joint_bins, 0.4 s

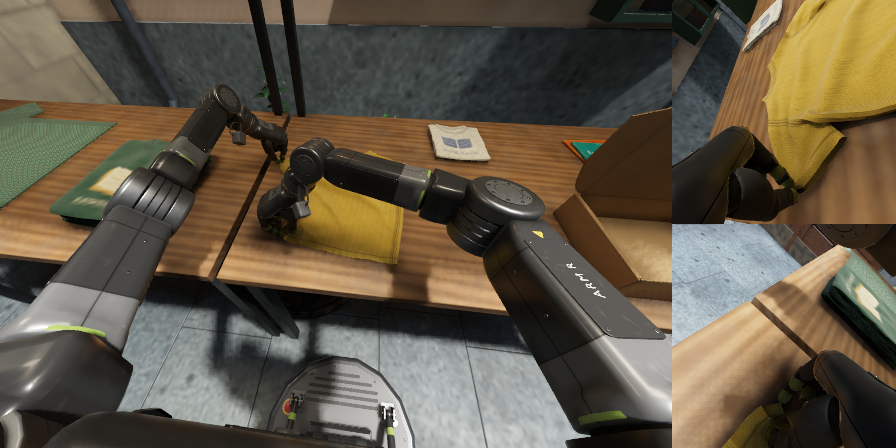R joints 86 -2 -85 72 94 -60 -27, 446 189 835, 0 -4 -100, -12 99 -4, 15, tips 15 25 124, 15 67 125, 7 43 74, -10 40 66, -22 39 59. L joints 82 24 -47 33 80 -73 -66, 707 265 850, 12 7 -99, -47 88 0, 0, tips 14 -39 125, 16 -53 126, 6 -45 63, -10 -43 56, -22 -42 51. Torso joints 215. Base. Camera 132 11 1293, 60 8 -79, 11 -99 -1

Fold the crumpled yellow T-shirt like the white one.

128 128 128 128 128 128 128 16 128 132 128 128 122 128 128 128 128 128 128 128 128 128 128 128 128 128 128 128 128 128 0 128 128 128 128 128 128 128 128 128 128 128 128 128 128 128 128 128 128 128
